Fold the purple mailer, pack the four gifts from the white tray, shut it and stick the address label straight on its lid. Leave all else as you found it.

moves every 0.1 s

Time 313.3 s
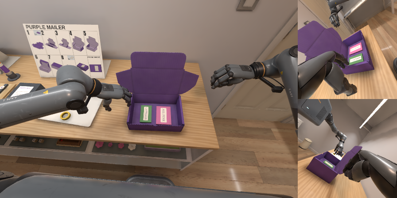C554 R572602342444583496417444509000t515548622i524553625m506553625r487552621e610591257 L467615329496600507409499459066t517495624i527412625m506412625r484412621e373559260

L471500512499486500500
L470501513500485500500
L469503518500483500500
L469506522500482500500
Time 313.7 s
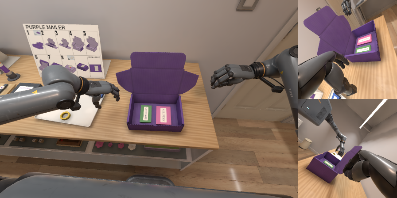C554 R572602342444582496418444509000t515548622i524553625m506553625r487552621e610591257 L453616336495600505421499439066t517495624i527412625m506412625r484412621e371551254

L469506524500481500500
L469506524500481500500
L469506524500482500500
L473506524500483500500
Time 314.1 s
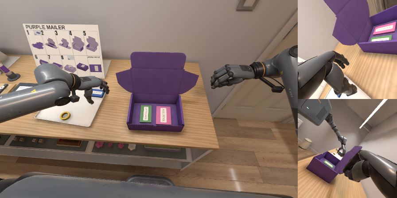C554 R572602342444583496417444509000t515548622i524553625m506553625r487552621e610591257 L439619347494600503441499420066t517495624i527412625m506412625r484412621e371553252

L480508523500484500500
L486509522500485500500
L488510521500486500500
L489510522500486500500
